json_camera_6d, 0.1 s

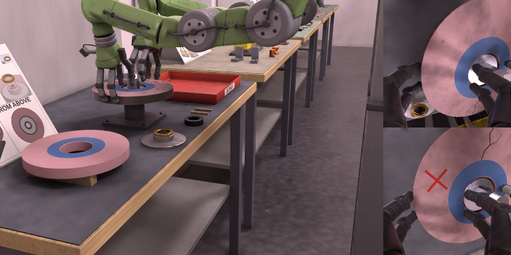R -156 -161 1443, -10 99 3, -36 0 -93, 78, tips 19 -59 146, 18 35 146, -18 35 146, -18 -59 146. L -213 -110 1304, 13 81 57, 33 -58 74, 80, tips 18 48 147, 18 -48 146, -18 -48 147, -18 48 147. Base. Camera 439, -2 -95 -33
{"right": {"position": [-0.156, -0.161, 1.443], "rotation": [0.928, 0.102, -0.358, -0.359, -0.004, -0.933], "gripper": 0.078, "thumb": [0.019, -0.059, 0.146], "index": [0.018, 0.035, 0.146], "middle": [-0.018, 0.035, 0.146], "ring": [-0.018, -0.059, 0.146]}, "left": {"position": [-0.213, -0.110, 1.304], "rotation": [-0.934, -0.094, 0.345, 0.333, -0.580, 0.743], "gripper": 0.080, "thumb": [0.018, 0.048, 0.147], "index": [0.018, -0.048, 0.146], "middle": [-0.018, -0.048, 0.147], "ring": [-0.018, 0.048, 0.147]}, "base": [0.000, 0.000, 0.000]}

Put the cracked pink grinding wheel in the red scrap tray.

{"right": {"position": [-0.154, -0.159, 1.445], "rotation": [0.930, 0.101, -0.355, -0.355, -0.015, -0.935], "gripper": 0.066, "thumb": [0.019, -0.046, 0.147], "index": [0.018, 0.043, 0.146], "middle": [-0.018, 0.043, 0.146], "ring": [-0.018, -0.047, 0.147]}, "left": {"position": [-0.209, -0.113, 1.310], "rotation": [-0.931, -0.097, 0.352, 0.338, -0.596, 0.728], "gripper": 0.043, "thumb": [0.018, 0.048, 0.147], "index": [0.018, -0.012, 0.140], "middle": [-0.018, -0.010, 0.140], "ring": [-0.018, 0.047, 0.147]}, "base": [0.000, 0.000, 0.000]}
